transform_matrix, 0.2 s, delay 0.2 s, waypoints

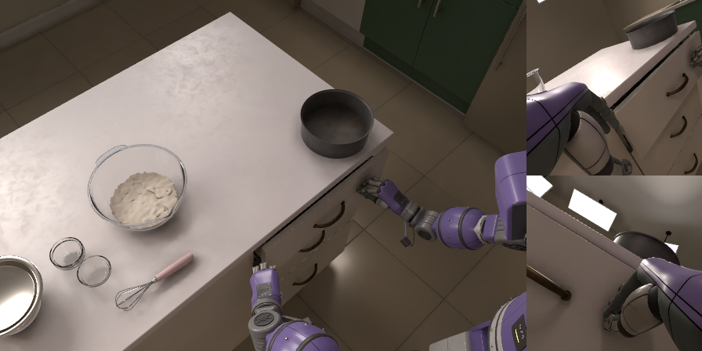R 251 -526 779, 72 -50 -49, 40 -28 87, 0, tips 15 40 125, 21 50 125, 4 48 124, -12 49 121. L 505 -151 903, -10 -29 -95, -25 93 -26, 45, tips 15 -17 124, 21 -77 125, 4 -77 125, -13 -78 121. Camera 510 310 2047, 3 -57 -82, -100 -5 0
right matrix: 0.571 0.399 0.718 0.251 0.821 -0.276 -0.500 -0.526 -0.001 0.874 -0.485 0.779; gripper: 0.000; thumb: 0.015 0.040 0.125; index: 0.021 0.050 0.125; middle: 0.004 0.048 0.124; ring: -0.012 0.049 0.121
left matrix: -0.964 -0.245 -0.103 0.505 -0.206 0.934 -0.292 -0.151 0.168 -0.261 -0.951 0.903; gripper: 0.045; thumb: 0.015 -0.017 0.124; index: 0.021 -0.077 0.125; middle: 0.004 -0.077 0.125; ring: -0.013 -0.078 0.121

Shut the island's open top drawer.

right matrix: 0.572 0.397 0.718 0.274 0.820 -0.276 -0.501 -0.549 -0.001 0.875 -0.483 0.779; thumb: 0.015 0.045 0.123; index: 0.021 0.047 0.124; middle: 0.004 0.049 0.124; ring: -0.013 0.052 0.122
left matrix: -0.964 -0.245 -0.103 0.505 -0.206 0.934 -0.292 -0.151 0.168 -0.260 -0.951 0.904; gripper: 0.046; thumb: 0.015 -0.016 0.124; ring: -0.012 -0.077 0.122
